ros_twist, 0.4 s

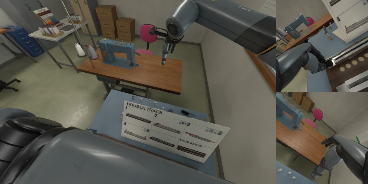R 606 10 438, 0 0 -100, 100 0 0, 96, tips 17 -13 122, 29 106 123, 6 107 125, -18 107 121. L 145 324 63, 9 -11 -99, -100 -1 -9, 0, tips 17 -37 124, 24 -53 125, 6 -54 124, -14 -43 56. Base. Camera 120 21 738, 56 17 -81, 29 -96 0

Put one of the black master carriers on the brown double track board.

right_twist: {linear: {x: 0.000, y: 0.000, z: 0.000}, angular: {x: 0.00, y: 0.00, z: 0.00}}
right_gripper: {position: 0.096}
right_thumb: {thumb_x: 0.000, thumb_y: 0.000, thumb_z: 0.000}
right_index: {index_x: 0.000, index_y: 0.000, index_z: 0.000}
right_middle: {middle_x: 0.000, middle_y: 0.000, middle_z: 0.000}
right_ring: {ring_x: 0.000, ring_y: 0.000, ring_z: 0.000}
left_twist: {linear: {x: 0.000, y: -0.021, z: -0.004}, angular: {x: -0.03, y: 0.02, z: 0.04}}
left_gripper: {position: 0.000}
left_thumb: {thumb_x: 0.000, thumb_y: 0.000, thumb_z: 0.000}
left_index: {index_x: 0.000, index_y: 0.000, index_z: 0.000}
left_middle: {middle_x: 0.000, middle_y: 0.000, middle_z: 0.000}
left_ring: {ring_x: 0.000, ring_y: 0.000, ring_z: 0.000}
cmd_vel: {linear: {x: 0.000, y: 0.000}, angular: {z: 0.000}}
